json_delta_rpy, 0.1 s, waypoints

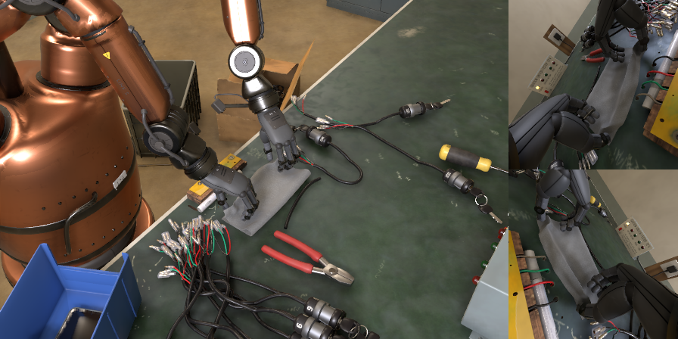R 467 117 20, 0 0 -100, 91 42 0, 28, tips 12 19 104, 17 60 105, 3 60 105, -11 60 102. L 455 266 20, 0 0 -100, -96 29 0, 28, tips 13 -19 105, 17 -60 105, 3 -59 106, -10 -60 102. Camera 933 -371 755, -47 55 -69, 79 61 -5

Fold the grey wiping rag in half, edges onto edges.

{"right": {"position": {"x": 3.2, "y": 3.5, "z": 43.8}, "rotation": {"roll": -0.1, "pitch": -0.6, "yaw": 0.1}, "thumb": {"thumb_x": 0.0, "thumb_y": 0.1, "thumb_z": 0.0}, "index": {"index_x": 0.0, "index_y": 0.1, "index_z": 0.0}, "middle": {"middle_x": 0.0, "middle_y": -0.8, "middle_z": 0.1}, "ring": {"ring_x": 0.5, "ring_y": 0.0, "ring_z": -0.3}}, "left": {"position": {"x": 0.1, "y": -0.1, "z": 14.0}, "rotation": {"roll": 0.0, "pitch": -0.4, "yaw": -0.3}, "thumb": {"thumb_x": 0.0, "thumb_y": -0.1, "thumb_z": 0.0}, "index": {"index_x": -0.1, "index_y": 0.2, "index_z": 0.0}, "middle": {"middle_x": 0.0, "middle_y": 0.1, "middle_z": 0.0}, "ring": {"ring_x": 0.0, "ring_y": 0.9, "ring_z": -0.5}}}
